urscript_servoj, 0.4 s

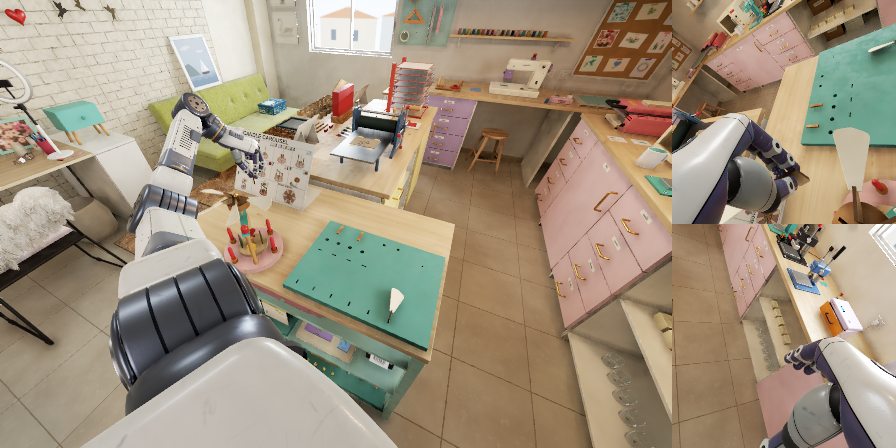R joints 102 40 -82 118 -112 102 -90, 514 -137 423, 0 0 -100, 96 -29 0, 96, tips 15 -12 123, 21 106 124, 4 106 125, -13 107 122, -28 104 102. L joints -5 73 51 50 88 -101 -74, 329 753 325, 7 -2 -100, -87 48 -7, 0, tips 14 -39 124, 23 -52 126, 5 -53 125, -10 -42 56, -22 -42 51. Torso joints 822. Head 51 42. Camera 103 65 721, 47 58 -67, 77 -63 0
servoj([1.7756, 0.6962, -1.4315, 2.0655, -1.9598, 1.7749, -1.5634]) # right
rq_move(0) # right
set_thumb([0.015, -0.012, 0.123]) # right
set_index([0.021, 0.106, 0.124]) # right
set_middle([0.004, 0.106, 0.125]) # right
set_ring([-0.013, 0.107, 0.122]) # right
set_little([-0.028, 0.104, 0.102]) # right
servoj([-0.0946, 1.2789, 0.8855, 0.8704, 1.5300, -1.7578, -1.2982]) # left
rq_move(255) # left
set_thumb([0.014, -0.039, 0.124]) # left
set_index([0.023, -0.052, 0.126]) # left
set_middle([0.005, -0.053, 0.125]) # left
set_ring([-0.010, -0.042, 0.056]) # left
set_little([-0.022, -0.042, 0.051]) # left
set_torso([0.822])
set_head([0.8861, 0.7334])

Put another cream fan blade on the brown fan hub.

servoj([1.7752, 0.6964, -1.4320, 2.0638, -1.9599, 1.7744, -1.5653]) # right
servoj([-0.1377, 1.3105, 0.9759, 0.6241, 1.4550, -1.7869, -1.5311]) # left
set_thumb([0.017, -0.058, 0.116]) # left
set_index([0.021, -0.041, 0.122]) # left
set_middle([0.005, -0.043, 0.120]) # left
